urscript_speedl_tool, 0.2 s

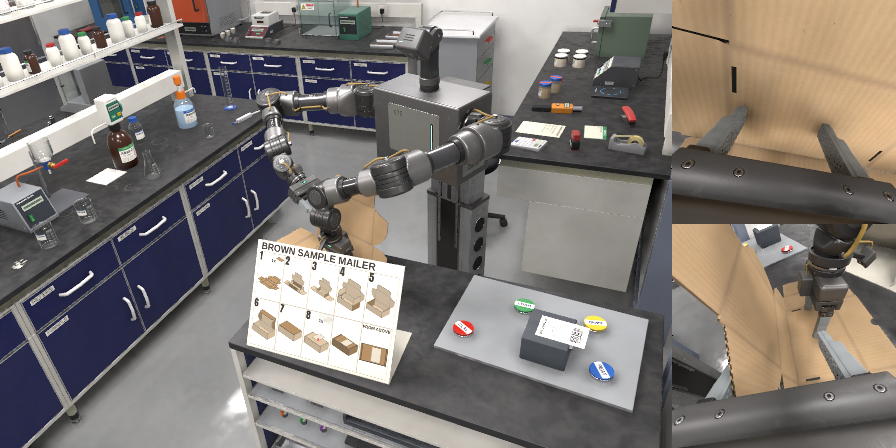R -134 965 1612, 61 47 -64, -73 2 -68, 80. L -77 1088 1458, 18 97 16, -68 0 73, 88. Base. Camera 1995, -5 54 84, 100 9 0

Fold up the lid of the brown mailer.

speedl(in_tool([0.002, -0.026, -0.002, -0.09, 0.01, -0.19]), a=5) # right
rq_move(70) # right
speedl(in_tool([0.000, 0.000, 0.000, 0.00, 0.00, 0.00]), a=5) # left
rq_move(51) # left
set_base([0.000, 0.000, 0.00])
